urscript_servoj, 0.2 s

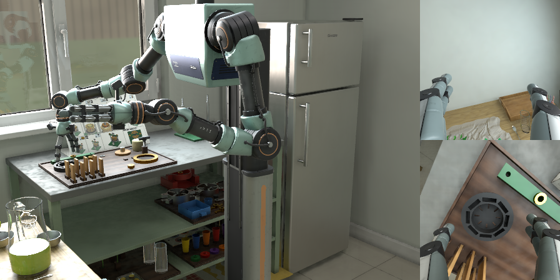R joints 12 47 56 47 -79 108, 412 -623 72, -1 0 -100, -67 -74 1, 126, tips 0 -72 146, 12 71 146, -12 71 146. L joints -14 8 132 -3 -23 91, 548 250 418, 100 -2 8, -1 -98 -18, 126, tips 0 75 145, 12 -74 147, -12 -74 147. Torso joints 897. Base. Camera 767 1406 650, -44 -86 -26, -89 46 -1
servoj([0.2100, 0.8258, 0.9769, 0.8172, -1.3788, 1.8777]) # right
rq_move(0) # right
set_thumb([0.000, -0.072, 0.146]) # right
set_index([0.012, 0.071, 0.146]) # right
set_middle([-0.012, 0.071, 0.146]) # right
servoj([-0.2507, 0.1426, 2.3027, -0.0603, -0.3958, 1.5858]) # left
rq_move(0) # left
set_thumb([0.000, 0.075, 0.145]) # left
set_index([0.012, -0.074, 0.147]) # left
set_middle([-0.012, -0.074, 0.147]) # left
set_torso([0.897])
set_base([0.000, 0.000, 0.0000])

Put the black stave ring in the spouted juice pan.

servoj([0.2182, 0.7934, 0.9370, 0.7985, -1.3340, 1.8619]) # right
set_middle([-0.012, 0.071, 0.147]) # right
servoj([-0.2520, 0.1414, 2.3039, -0.0597, -0.3948, 1.5840]) # left
set_base([0.000, 0.000, 0.0002])
